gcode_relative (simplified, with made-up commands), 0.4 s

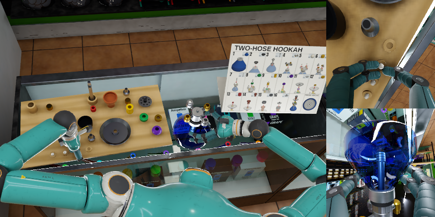R 408 32 86, 8 90 -42, -100 9 -2, 91, tips 0 -52 146, 12 63 147, -12 49 147. L 211 460 11, 1 0 -100, -72 -70 -1, 4, tips 0 12 129, 12 -11 131, -12 -7 131. Base. Camera -257 95 1190, 54 6 -84, 22 -97 7

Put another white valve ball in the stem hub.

T1 G91 G1 X0.0 Y0.0 Z0.0 A0.0 B0.0 C0.0 S76.4
T2 G91 G1 X9.4 Y-15.0 Z28.6 A0.0 B0.0 C0.0 S0.1
T2 M100 (thumb) 0.0 -2.9 -0.8
T2 M100 (index) 0.0 2.8 -1.6
T2 M100 (middle) 0.0 -2.2 -1.8
